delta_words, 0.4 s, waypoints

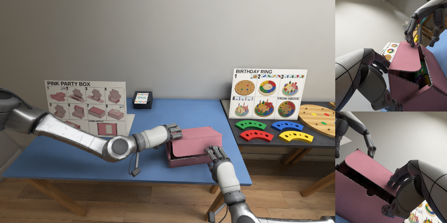R 169 528 309, -14 53 84, -9 -85 52, 47, tips 13 19 134, 25 82 136, 6 82 136, -11 84 132. L 8 492 374, 35 78 52, -82 52 -23, 82, tips 11 -2 134, 25 -100 135, 7 -99 135, -11 -100 132. Base. Head 0 41. Camera 1428, 0 66 75, 100 0 0

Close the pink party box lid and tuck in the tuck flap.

R left 1 down 5 away 2 tipaway 0 open 1t500500500i500500500m500501500r500500500 L right 1 down 1 near 2 tipaway 0 close 1t500499500i500501501m500500500r500500500 B500500500
